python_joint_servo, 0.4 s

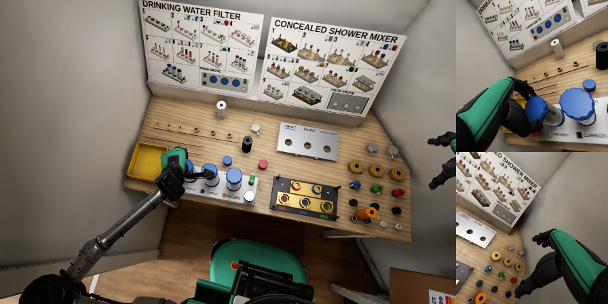R joints -20 130 32 108 101 -53 44, 511 -255 386, 0 0 -100, 100 0 0, 96, tips 15 -12 123, 21 106 124, 4 106 125, -13 107 122, -28 104 102. L joints 104 101 -114 130 47 -63 66, 393 402 174, 1 -1 -100, -91 -42 0, 47, tips 14 -15 124, 25 -77 125, 6 -78 125, -10 -43 56, -22 -42 51. Torso joints 332. Base. Camera 204 191 1023, 30 9 -95, 25 -97 -1
right.servo_j([-0.355, 2.270, 0.559, 1.880, 1.756, -0.925, 0.774])
right.gripper.move(0.096)
right.move_thumb(0.015, -0.012, 0.123)
right.move_index(0.021, 0.106, 0.124)
right.move_middle(0.004, 0.106, 0.125)
right.move_ring(-0.013, 0.107, 0.122)
right.move_little(-0.028, 0.104, 0.102)
left.servo_j([1.822, 1.760, -1.985, 2.275, 0.816, -1.101, 1.157])
left.gripper.move(0.047)
left.move_thumb(0.014, -0.015, 0.124)
left.move_index(0.025, -0.077, 0.125)
left.move_middle(0.006, -0.078, 0.125)
left.move_ring(-0.010, -0.043, 0.056)
left.move_little(-0.022, -0.042, 0.051)
torso.move(0.332)
base.move(0.000, 0.000, 0.000)

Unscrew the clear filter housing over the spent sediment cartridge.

right.servo_j([-0.359, 2.272, 0.559, 1.878, 1.755, -0.923, 0.774])
left.servo_j([1.853, 1.388, -2.037, 2.142, 0.928, -1.689, 2.121])
left.gripper.move(0.032)
left.move_thumb(0.018, -0.054, 0.112)
left.move_index(0.022, -0.057, 0.121)
left.move_middle(0.006, -0.059, 0.119)
